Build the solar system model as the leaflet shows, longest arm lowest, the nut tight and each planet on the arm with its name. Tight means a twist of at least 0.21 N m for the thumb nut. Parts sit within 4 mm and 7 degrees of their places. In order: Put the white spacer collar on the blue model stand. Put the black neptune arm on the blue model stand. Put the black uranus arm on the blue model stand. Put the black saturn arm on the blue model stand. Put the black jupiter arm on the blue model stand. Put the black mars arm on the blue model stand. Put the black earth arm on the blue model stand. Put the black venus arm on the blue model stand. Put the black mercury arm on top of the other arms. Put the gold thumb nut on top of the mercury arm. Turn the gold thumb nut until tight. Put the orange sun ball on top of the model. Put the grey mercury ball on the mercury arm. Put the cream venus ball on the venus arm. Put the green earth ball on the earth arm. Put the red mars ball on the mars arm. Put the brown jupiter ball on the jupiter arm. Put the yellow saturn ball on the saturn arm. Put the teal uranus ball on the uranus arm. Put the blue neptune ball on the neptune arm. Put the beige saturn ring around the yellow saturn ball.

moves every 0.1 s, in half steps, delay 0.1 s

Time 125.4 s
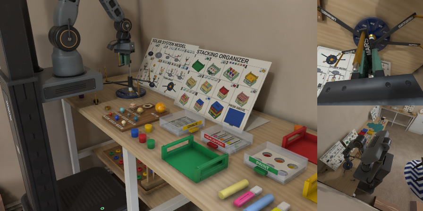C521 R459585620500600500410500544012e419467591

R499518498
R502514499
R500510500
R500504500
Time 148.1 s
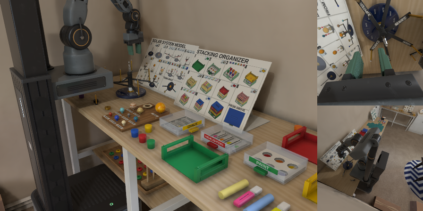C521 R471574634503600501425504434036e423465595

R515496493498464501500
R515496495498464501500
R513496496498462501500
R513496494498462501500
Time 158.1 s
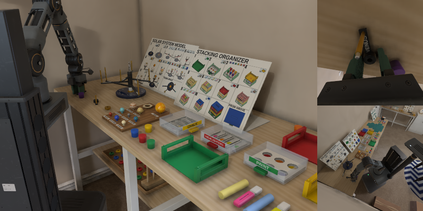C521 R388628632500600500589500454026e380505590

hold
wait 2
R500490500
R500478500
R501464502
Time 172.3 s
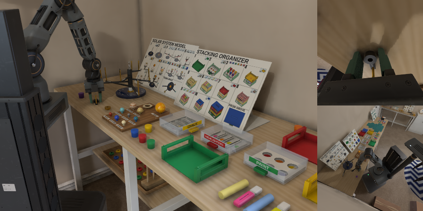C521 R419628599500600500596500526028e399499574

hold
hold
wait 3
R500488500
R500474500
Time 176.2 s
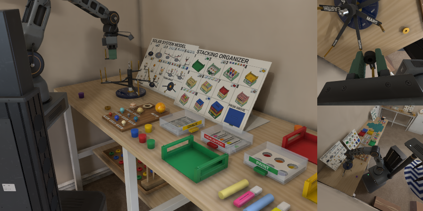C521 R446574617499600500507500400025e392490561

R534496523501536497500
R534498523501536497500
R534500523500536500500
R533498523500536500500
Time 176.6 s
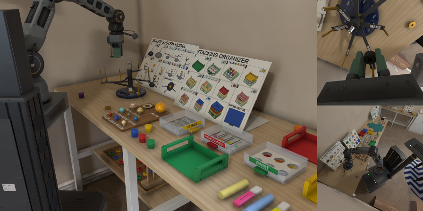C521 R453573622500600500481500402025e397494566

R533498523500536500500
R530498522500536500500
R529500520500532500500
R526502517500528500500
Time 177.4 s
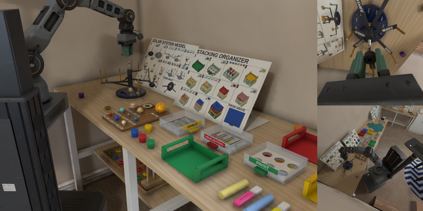C521 R463575629500600500446500416025e405501572

R500518500
R500518500
R500514500500502500500
R499512498
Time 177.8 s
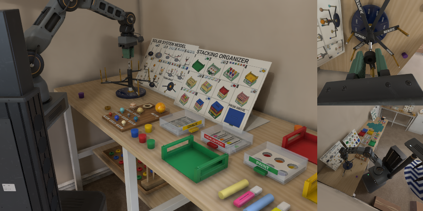C521 R463578629500600500446500416025e405502572

R499508498
R500506500
R500504500
hold
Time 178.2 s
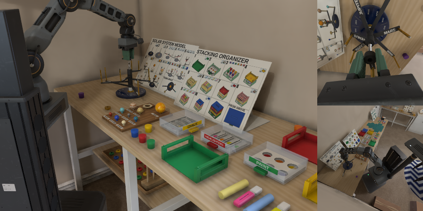C521 R463580629500600500445500416025e406502573

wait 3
R500500500
R500502500
R500504500
R500506500
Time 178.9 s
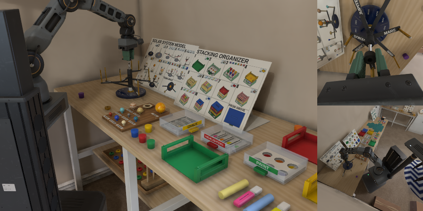C521 R463580629500600500445500416025e406502573

R500508500
R501508502
R501510502
R500512500
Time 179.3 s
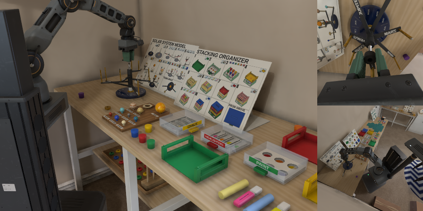C521 R463582629500600500445500416025e406503573

R499516498
R499518498
R500520500
R500518500
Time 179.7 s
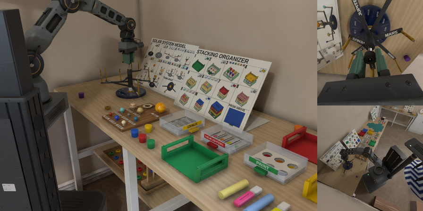C521 R463585629500600500445500416025e407504574

R500514500
R500510500
R500508500
hold
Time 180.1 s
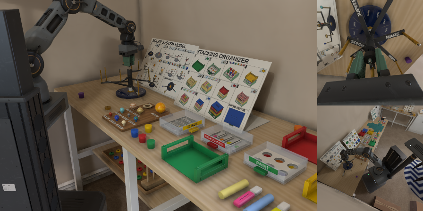C521 R463588629500600500445500416025e407504574

hold
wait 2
R498502501
hold
R498504501
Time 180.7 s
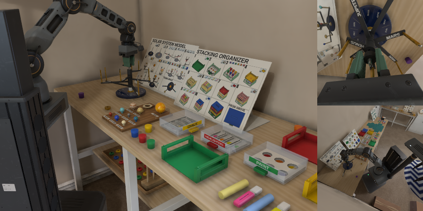C521 R463589629500600500445500416025e407505574

R500506500
R500508500
R502508499
R500510500
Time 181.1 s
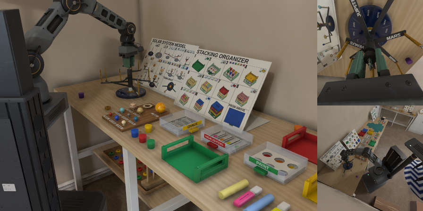C521 R463590629500600500445500416025e408505575

R500512500
R500510500
R501510502
R501508502
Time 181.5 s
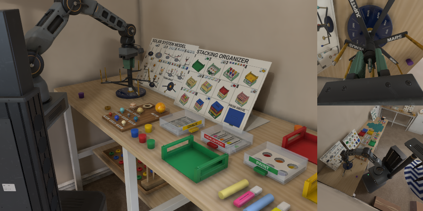C521 R463592629499600500445500416025e408506575

hold
hold
R500500500500500500515
hold
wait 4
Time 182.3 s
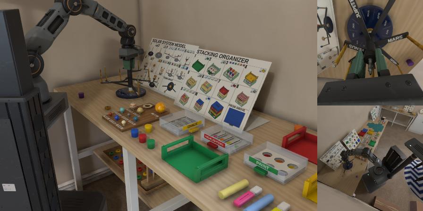C521 R463593629500600500445500416025e408506575

hold
hold
hold
hold
R500488500
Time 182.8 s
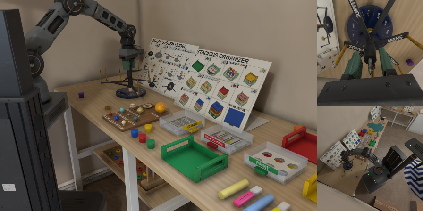C521 R463593629500600500445500416040e408506575

R500476500
R500460500
R500450500
R499440498500496500500
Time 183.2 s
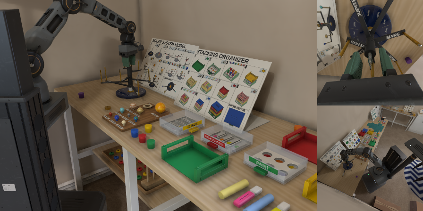C521 R463584629500600500446500416040e407504574

R496440493500492500500
R490458482500484500500
R487480471500474500500
R486494462500466500500
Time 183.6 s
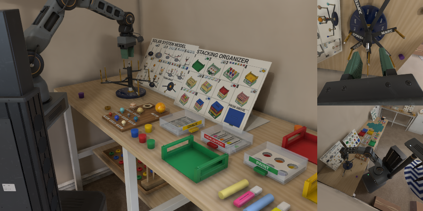C521 R461576626500600500455500411040e403499570

R485498459500464500500
R483498459500464500500
R484498461500464500500
R484500461498464501500
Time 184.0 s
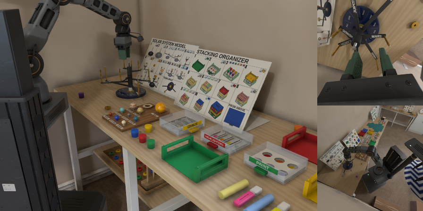C521 R458576617500600501480501402040e399494564

R485500461498464501500
R484500461500464500500
R484498461500464500500
R485498461500464500500
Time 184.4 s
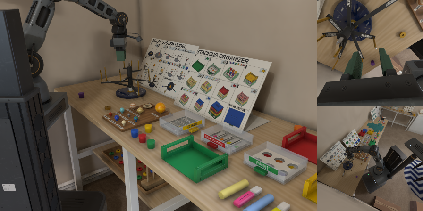C521 R454576609500600500506500400040e396491559

R486502462500464500500
R485510465500464500500
R483516467498464501500
R484520469498464501500
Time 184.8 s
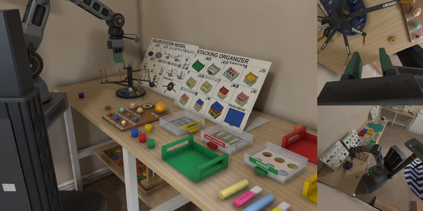C521 R451578601500600500532500405040e392488555

R486524469500464500500
R487524471500464500500
R487524471500464500500
R487524471500464500500
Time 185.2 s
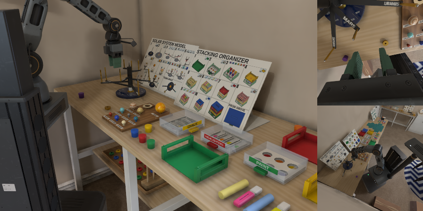C521 R448583594500600500559500419040e391487553

R486524469500466500500
R488524468500466500500
R490524469500464500500
R488526470500464500500
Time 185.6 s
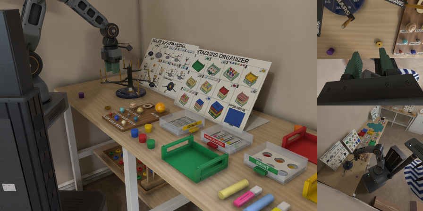C521 R446588589500600501575500434040e390487551

R486526469498464501500
R486524469500464500500
R488524470500464500500
R488524470500464500500
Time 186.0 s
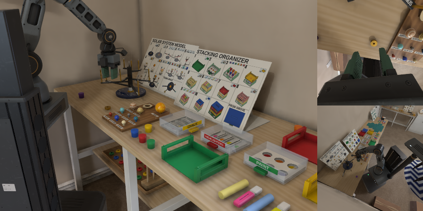C521 R443594582500600500591500459040e390486549

R487528471499464498500
R483538467500464500500
R485550467500466500500
R488562470500472500500
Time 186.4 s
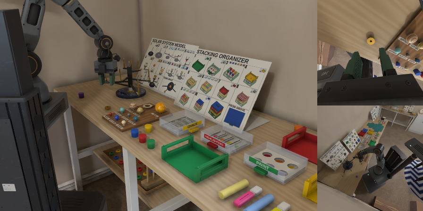C521 R440601576500600501598500481040e392487549

R491568478500478500500
R496564487498488501500
R498552494
R499538498499498498500
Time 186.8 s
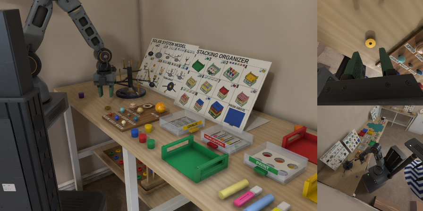C521 R439614572499600500600501491040e401491553

R498526501
R500520500
R500518500
R502518499
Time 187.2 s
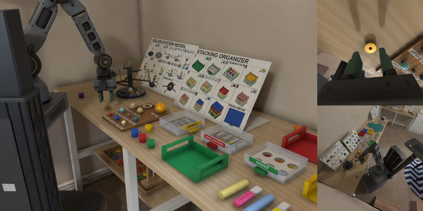C521 R439619572500600500600500492040e405494555

R501514502
R501510502
R500506500
hold
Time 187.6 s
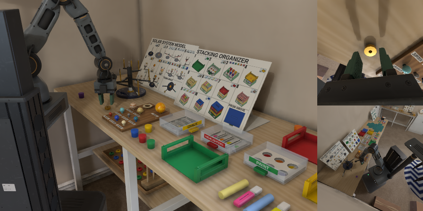C521 R439621572500600500600500492040e407495556

R500500500
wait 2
R500506500
R500512500
R500520500
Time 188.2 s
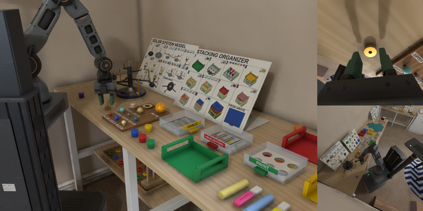C521 R439622573500600500600500491040e408496556

R500522500
R500520500
R500516500
hold
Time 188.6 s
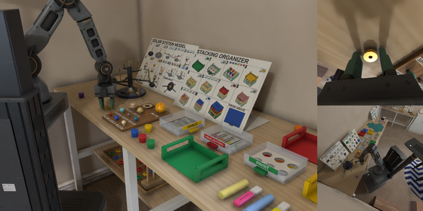C521 R439627572500600500600500491040e411498558

hold
R500500500
hold
R500500500500500500496
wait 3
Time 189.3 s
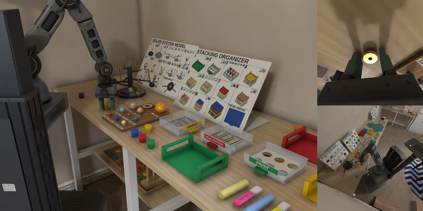C521 R439627572500600500600500491036e411499558

R500500500500500500496
hold
R500500500500500500496
hold
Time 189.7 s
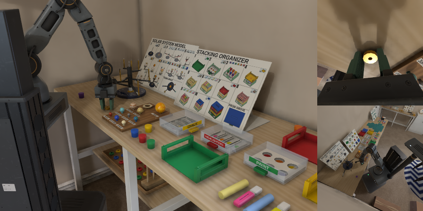C521 R439627572500600500600500491028e411499558

R500500500500500500496
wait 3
R500490500
R502478499
R502462499
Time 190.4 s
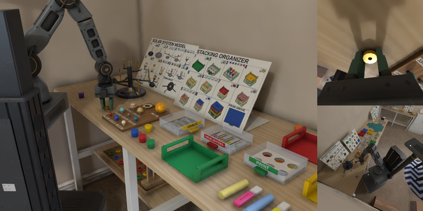C521 R439624572500600500600500492028e409497557

R502450499
R501438502500498500500
R501430504501492502500
R503428510501480502500
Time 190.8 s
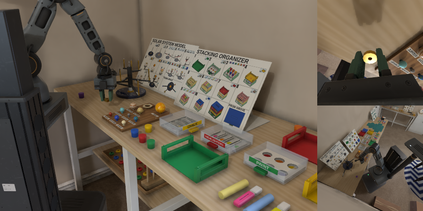C521 R440611573500600500600500495028e400491552

R505428515500472500500
R505428522500466500500
R505428523500466500500
R509428522500464500500
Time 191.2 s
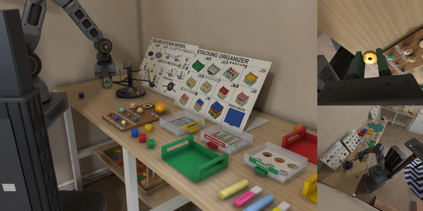C521 R440598577500600500599500516028e390486548

R511432522500464500500
R514446525500466500500
R517460533500466500500
R518470538500464500500
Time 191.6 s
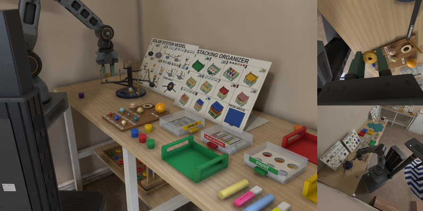C521 R443586582500600500591500541028e386485547

R520474542500464500500
R518476543500466500500
R518476543500466500500
R518474543500466500500
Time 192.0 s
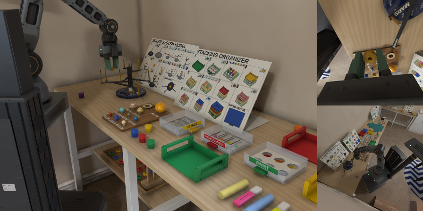C521 R447580591500600500578500562028e388486550

R518474543500466500500
R518474543500466500500
R518476543500464500500
R520480542500464500500
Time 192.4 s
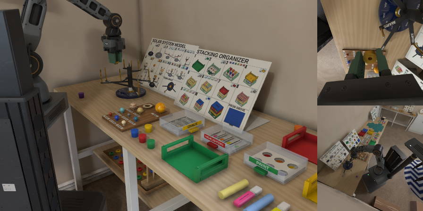C521 R451575601500600499557500582028e391487554

R520484544502466499500
R519490548502466499500
R520496550500466500500
R521500554500464500500
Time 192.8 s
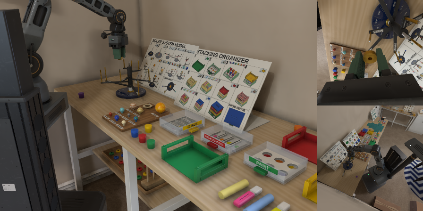C521 R455573611500600500535500594028e395490559

R521500554500466500500
R521498554500466500500
R521498552502466499500
R519500548502468499500
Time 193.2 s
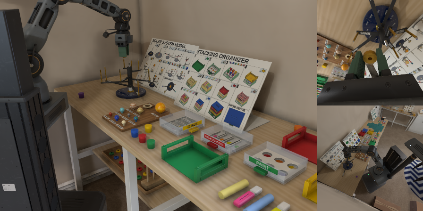C521 R459573621500600500513500599028e401496566

R516500543500474500500
R513504534500480500500
R510510524500484500500
R506514511
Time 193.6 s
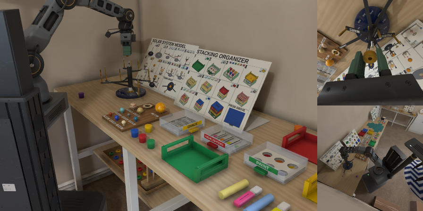C521 R462574628500600500497500600028e404500571

R502518506
R501518502502500499500
R500518500
R500514500
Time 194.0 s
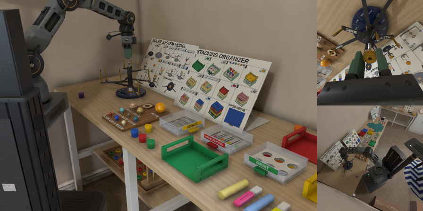C521 R462577629500600500496500600028e405502572

R500512500
R500508500
hold
R500502500
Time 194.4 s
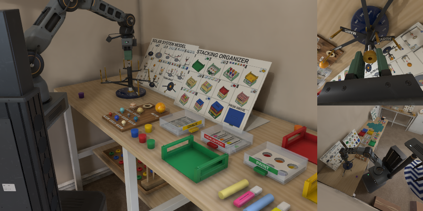C521 R462579629500600500496500600028e405502573

hold
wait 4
R502500499
hold
hold
